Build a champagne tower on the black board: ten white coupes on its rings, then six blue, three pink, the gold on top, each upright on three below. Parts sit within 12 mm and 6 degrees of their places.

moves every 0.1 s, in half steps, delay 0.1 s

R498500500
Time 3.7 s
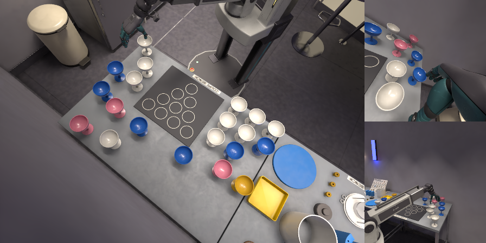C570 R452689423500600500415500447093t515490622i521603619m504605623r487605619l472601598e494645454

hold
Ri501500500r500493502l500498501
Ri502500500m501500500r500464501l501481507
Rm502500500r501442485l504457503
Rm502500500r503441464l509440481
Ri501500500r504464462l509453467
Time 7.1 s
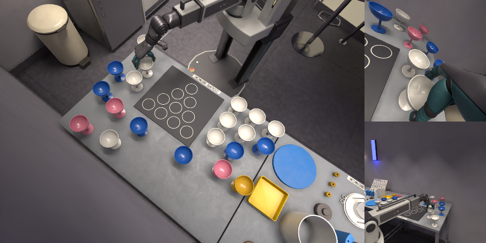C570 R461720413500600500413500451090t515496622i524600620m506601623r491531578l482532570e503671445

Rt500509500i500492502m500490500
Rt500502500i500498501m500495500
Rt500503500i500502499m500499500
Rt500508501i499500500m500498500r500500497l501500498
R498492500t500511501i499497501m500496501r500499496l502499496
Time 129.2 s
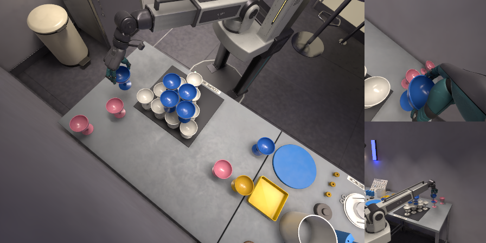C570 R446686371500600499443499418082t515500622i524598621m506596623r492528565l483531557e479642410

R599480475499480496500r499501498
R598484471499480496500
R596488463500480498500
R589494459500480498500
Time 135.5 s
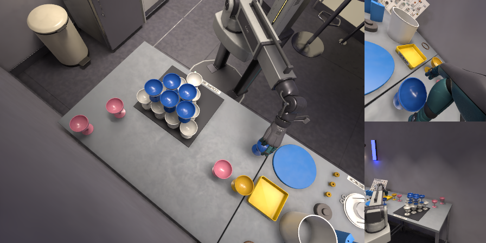C570 R617712299500600500465500407093t515490622i524603619m506605623r491531578l481532570e618664351

R502506500
hold
hold
hold
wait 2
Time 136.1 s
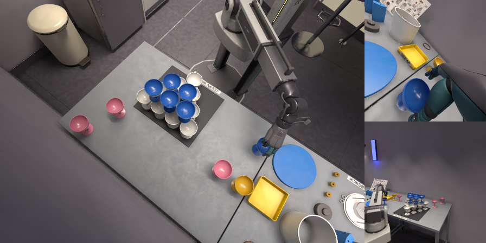C570 R618713299500600500465500406093t515490622i524603619m506605623r491531578l481532570e619665351

R496498499
hold
R496498501
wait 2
R500512500
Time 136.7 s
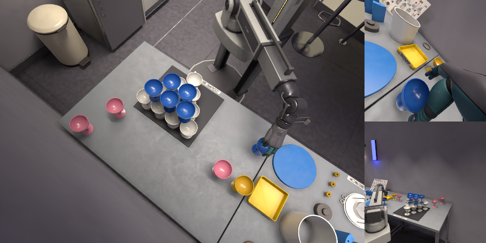C570 R618713299500600500465500406093t515490622i524603619m506605623r491531578l481532570e619665351

R502526500t500502500i500499501m500499500
R500530500t500504501i500498501m500498500l501500500
R498528500t500508501i500496501m500496500r500499496l502499497
R498522500t500502500i500498501m500498500r501500500l501500501
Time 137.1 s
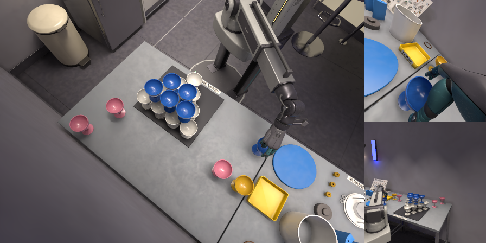C570 R618719299500600500465500406092t515494623i524601620m506603623r491531577l482532569e619670351

R498512500t500503499i500496501m500496500r500500501
Rt500505499i500494502m500493500l500501502
Rt500509500i500491502m500490500
Rt500501500i500503499m500501500
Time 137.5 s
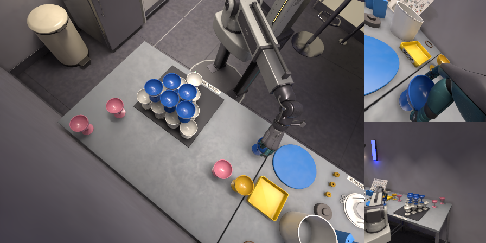C570 R618721299500600500465500406084t515498622i524598621m506597623r491531578l482532570e619671351

Rt500505501i499500500m500502500r500500498l501500499
Rt500509501i499498500m500499500r500499496l502499496
R498492500t500508501i500496501r500499496
R497482503500502500500i500494501m500496500r500499496l502499496
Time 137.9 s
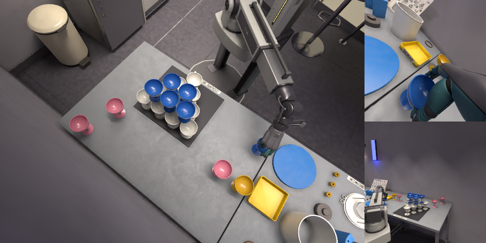C570 R619720299500600500465500406082t515500622i524599620m506596623r491531576l483531567e619671351

R492464508500508500500r500499496l502499496
R484448518500518500500t501510500i499492502m500493500r500499496l501499496
R468442538500526500500t501512500i500492502r500499496l501499496
R450442559500532500500r500499496l501500497
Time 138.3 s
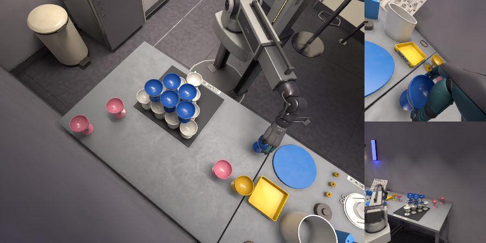C570 R615711303500600500454500411081t515500622i524597621m506594623r492529572l484530562e619663354

R439450572500534500500t500513500r500499496l501500497
R432458577500536500500m500496500r500499496
R428468578500536500500r500499496l500501499
R427476574500534500500
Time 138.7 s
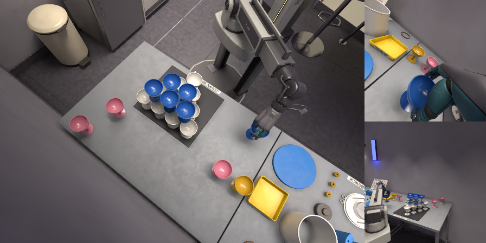C570 R604702317501600499435500424081t515500622i524597621m506594623r492528568l484530559e614657364

R424474573500534500500t501513500i499493502m500495500r500500497l500501499
R425472575502536501500
R423472575502536501500
R420472572500536502500i499493501r500501497
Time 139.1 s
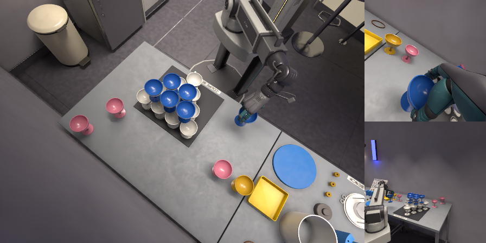C570 R586696334501600498416499446081t515500622i524597621m506594623r492528566l483531557e604651378

R418474570500536500500
R417474568502536500500
R415474569502536501500
R413470567502536501500
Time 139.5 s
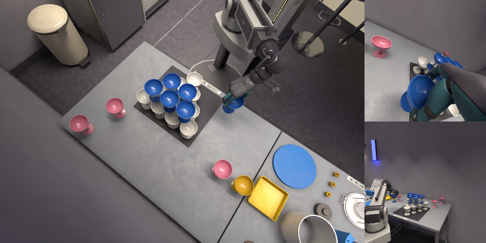C570 R569690349500600498405500469081t515500622i524597621m506594623r492529565l483531557e594647386

R412470565500534502500
R412470563500534502500
R409474560502536500500
R408474556502536500500
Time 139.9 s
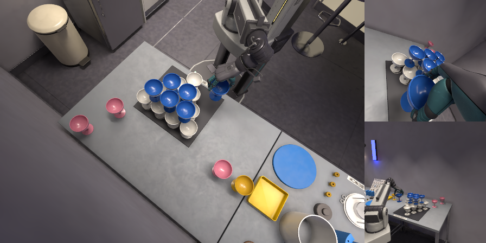C570 R551684362500600497400500494081t515500622i524597621m506594623r492529565l483531557e581643392

R406474555500536502500
R403474553500536502500
R403486551502536501500
R408504548502534501500
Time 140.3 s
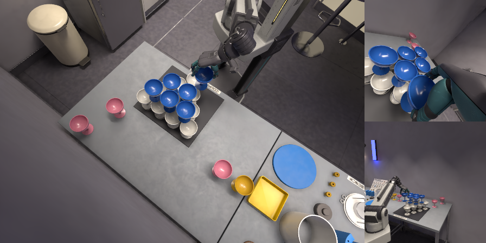C570 R532679373499600497402500521081t515500622i524597621m506594623r492529565l483531557e566639395

R434524536500528502500
R462538521500520502500
R479532509500512502500
R490518502
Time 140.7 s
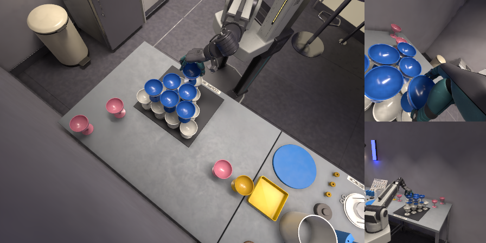C570 R522685378498600497407499536081t515500622i524597621m506594623r492529565l483531557e558644396

hold
R496500501t501512500i498494501m501495500
hold
hold
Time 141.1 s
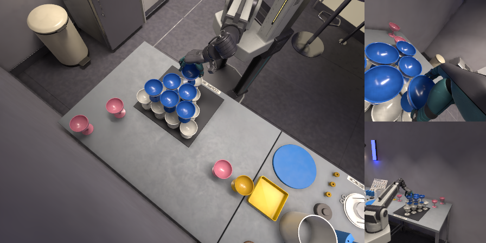C570 R522686379498600498407499536081t515500622i524598621m506594623r492529565l483531557e558644395

R496512499498500500500
R495524497494500501500
R493530497
R494528499t500509500i499495501m500497500
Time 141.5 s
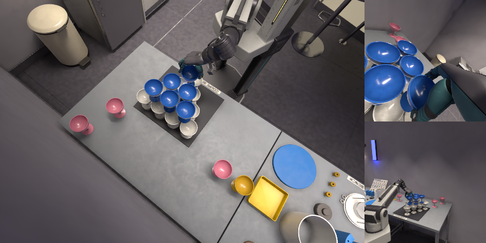C570 R521690378497600495407499536081t516500622i524598621m506594623r492529565l483531557e558648396

R496520499t500503500i500498500m500499500r500500499
R498512500t500499500i500501500m500501500r499500500l501500500
Rr499500500l499500500
Rt500499500m500501500r500500499l499500500
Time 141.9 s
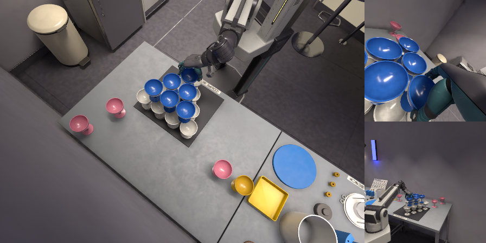C570 R521693378497600495407499536083t516499622i524599621m506595623r492529565l483531556e558650396

Rt500499500i500501500m500501500r501500500l500500501
Rt500497500i500503499m500503500l501500500
Rt500494500i500505498m500506500r500500503l501500504
Rt500495500i500503499r499499505l500500504
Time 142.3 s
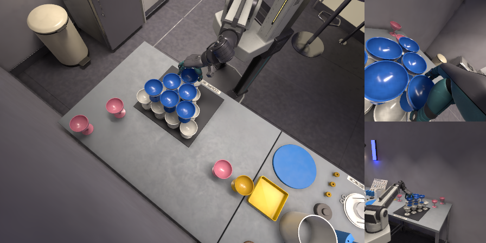C570 R521693378497600495407499536090t515495622i524602620m506599623r493529566l483531557e558650396

Rt500498500i499500500r499501508l500500509
R498490499i500498501r499502507l500500505
R497476497500498500500t500498500i501500500m500503500r500501504l500500506
R500456492500492500500i500501500r500501503l500500504
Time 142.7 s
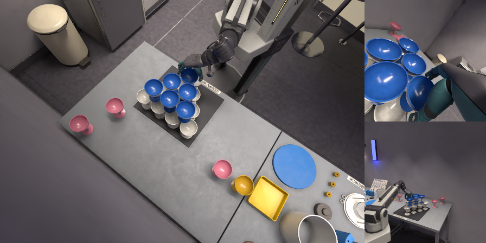C570 R521691377497600495407499535093t515492622i524602620m506603623r491530574l483531565e558648396

R506442480500486500500r500501503l500500504
R514436456502480500500m500501500
R523440431502476500500l500501502
R531460413501472498500
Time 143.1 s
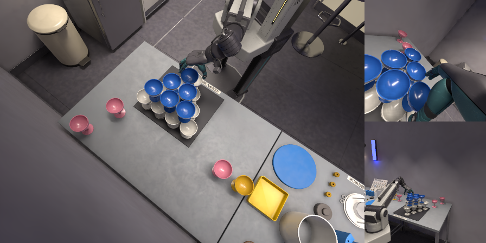C570 R525678368498600496403499523093t515490622i523603619m506605623r491531578l482531569e561638390

R535484404500472498500
R534500400500472500500l500501501
R536506399500472500500l500501502
R536514399500472498500
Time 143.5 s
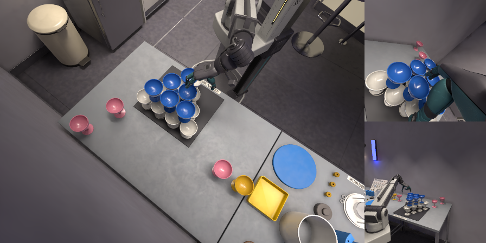C570 R533676347499600497400499502093t515490622i523603619m506605623r491531578l482532570e567635375

R534522400500472498500
R532530400500472498500
R534532400500472498500
R534534400500472500500
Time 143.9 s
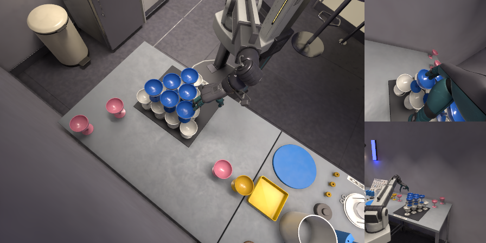C570 R541682326500600498402500482093t515490622i523603619m506605623r491531578l482532570e571639359

R534536400500472500500
R533538402500472498500
R533538404498472499500
R536540406498472500500
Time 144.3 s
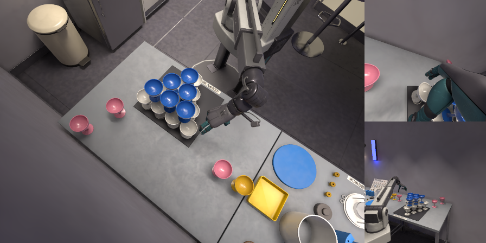C570 R549689304500600499407500462093t515490622i523603619m506605623r491531578l482532570e576645343

R534542406500472500500
R534546406500472500500
R532550408500472498500
R531554411500472498500
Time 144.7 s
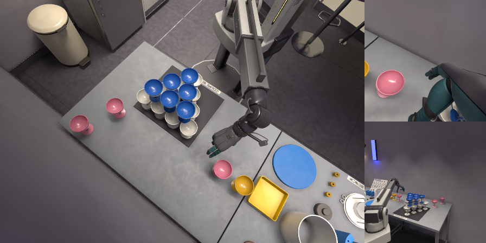C570 R556697287500600501416500446093t515490622i523603619m506605623r491531578l482532570e579650332

R526556418498472500500
R519554438498478500500
R512550462498484499500
R506534482
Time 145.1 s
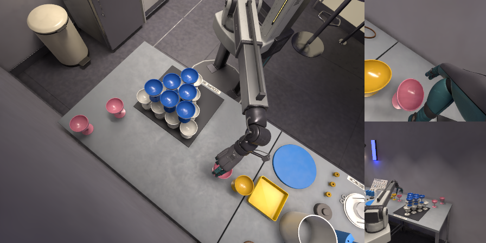C570 R562710271500600501427500431093t515490622i523603619m506605623r491531578l482532570e581662317

R501520494
R498508500500500500500
hold
hold
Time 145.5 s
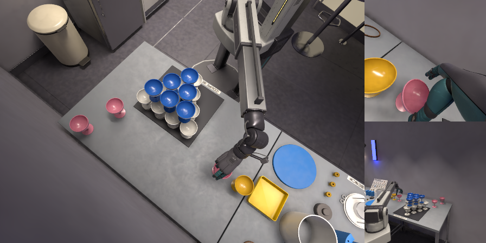C570 R562712270500600501428500431093t515490622i523603619m506605623r491531578l482532570e581664317

R498498500
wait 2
R500512500
R502526500t500502500i500499501m500499500
R502532500t500504501m500498500l500501500
R500532500t500508501i500497501m500496500r500499496l501500497
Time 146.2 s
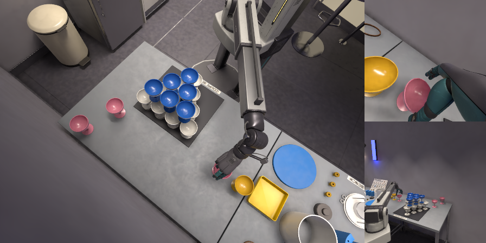C570 R563716270500600501428500431093t515492622i523603619m506604623r491531578l482532570e582668317

R498522500t500502500m500498500r500501500l500500501
R497510503t499503499i500495501m500496500r500500501
Rt499505499i500493502m500493500
Rt500509500i500491502m500490500
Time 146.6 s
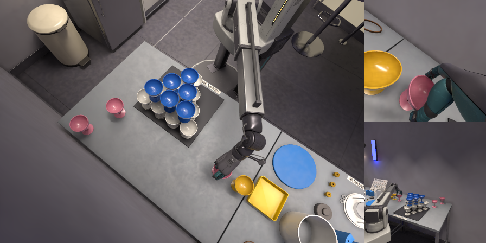C570 R563720270500600501428500431087t515497622i523598621m506600623r492531578l482532570e582671317

Rt500499500i500504499m500496500
R498500500t500503501i500502500m501500500r500500499
Rt500509501i500499500m500498500r500499497l501500498
Rt500512501i500496501m500497500r500499496l502499496
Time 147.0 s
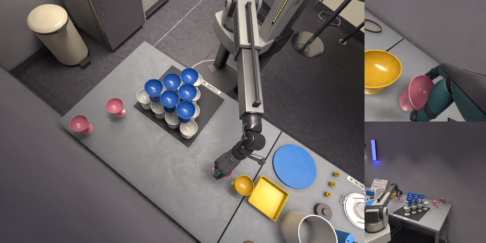C570 R563720270500600501428500431085t515498622i523599621m506597623r492531578l482532571e582671317

R498500500m500495500r500499496
Rt500509500r500499496l502500496
R498500500r500499496l502500496
Rr500499496l501499496
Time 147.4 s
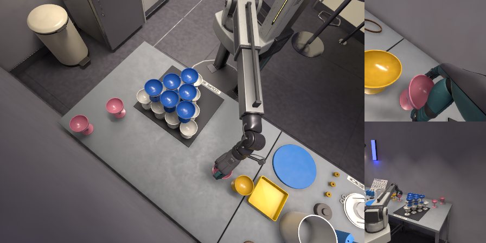C570 R563720270500600501428500431082t515500622i524598621m506597623r492530573l483531564e582671317

Rr500499496l501499496
Rr500499496l500499496
R498496500t501508501r500499496
R498490500r500499496l500500498
R497474503
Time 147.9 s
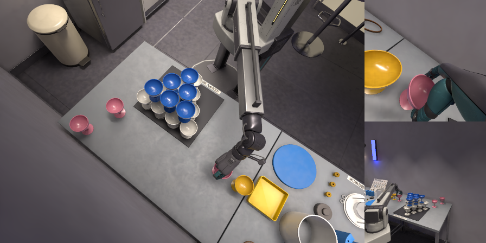C570 R563720270500600501428500431083t515500622i524598621m506597623r492528568l483530559e582670317

R496452507r500500497l501501499
R491430514
R481414525
R474404537498500499500r500500497l500501500
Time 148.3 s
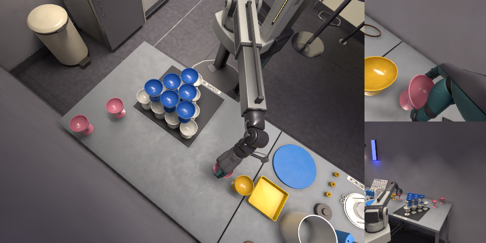C570 R563711271500600501428500431082t515500622i524598621m506597623r492528566l484530557e581663318

R468406546
R461414554
R455420562
R452426569
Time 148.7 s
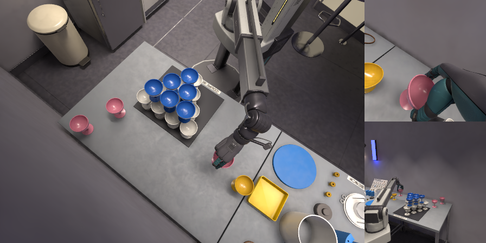C570 R556691280500600499428500431082t515500622i524598621m506597623r492528565l483531557e576646328

R449430571500500500500
R445434572
R441440575
R440446579
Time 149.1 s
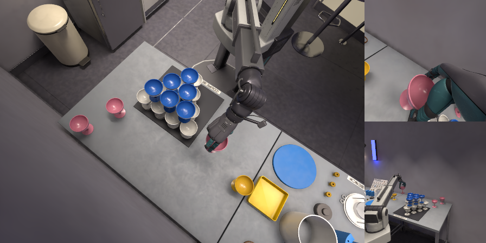C570 R546676295500600499428499430082t515500622i524598621m506597623r492528565l483531557e567633342

R441450583500500500500
R440452588
R440454586500500500500t499509500r499501498
R438456586
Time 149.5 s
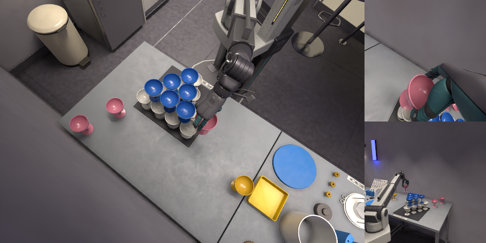C570 R532664315500600498428499430082t515500622i524598621m506597623r492528565l483531557e554623363

R438458586
R433466585500500500500
R431478586
R439498576
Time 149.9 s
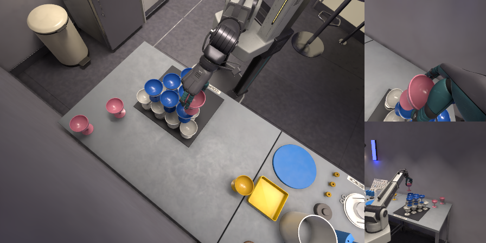C570 R519656333501600497428499430082t514500622i524598621m506597623r492529564l483531557e543617380

R457522555
R475530533
R489522515
R495510505
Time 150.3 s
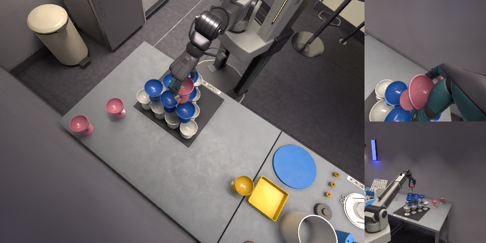C570 R511660344501600498428499430082t514500622i524598621m506597623r492529564l483531557e539622387

Rt501508501
hold
hold
R497512503501500498500
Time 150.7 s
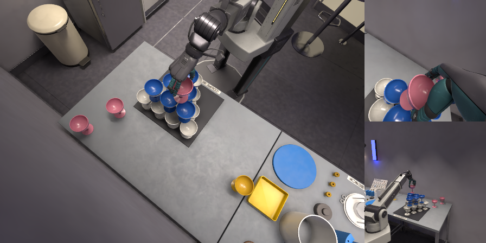C570 R511661344501600498428499430082t515500622i524598621m506597623r492529564l483531557e539622387

R497524503
R499532502
R499534502t500506500i500498500m500496500r500500499
R499526502t500502500i500499500m500499500l500499500
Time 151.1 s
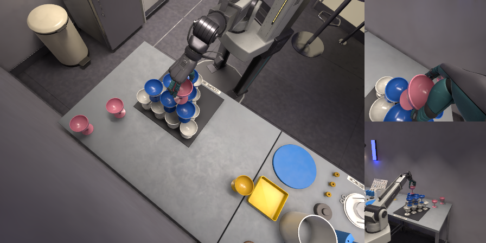C570 R511665344501600499428500430082t515500622i524598621m506597623r492529564l483531557e538625387

R499514502t500499500i500501500m500501500r499500500l499500500
Rr499500500l500501500
Rt500499500i500501500m500501500r500501500l501500500
Rt500499500m500501500r501500500l501500500
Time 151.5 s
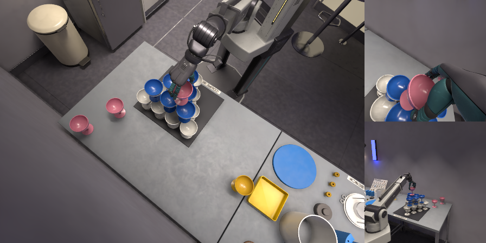C570 R512669344501600499428500430086t515498622i524600620m506599623r492529565l483531556e539629388

Rt500497500i500502499m500503500
Rt500496500m500504500
hold
R496498501t500497500i500501500m500503500r499500504l500501504
R496488501i500501500r499502509l500500506
R496476499t500498500i500502499l500500507
